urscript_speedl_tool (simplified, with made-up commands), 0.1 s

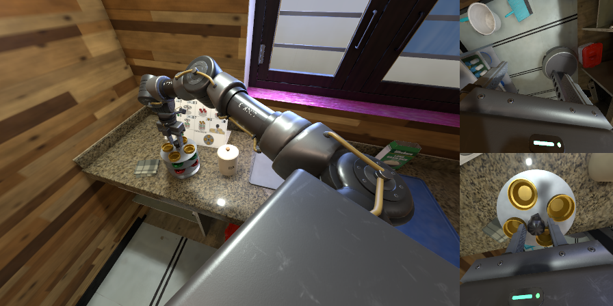R -259 509 544, 0 100 0, 94 0 -33, 44. L -531 360 -183, 0 100 0, 73 0 68, 110. Base. Head -43 47. Camera 702, 0 73 68, 100 0 0

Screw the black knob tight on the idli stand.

right: speedl(in_tool([0.003, -0.001, 0.005, -0.01, 0.00, -2.04]), a=5)
right: rq_move(154)
left: speedl(in_tool([0.000, 0.000, 0.000, 0.00, 0.00, 0.00]), a=5)
left: rq_move(0)
set_base([0.000, 0.000, 0.00])
set_head([0.00, 0.00])
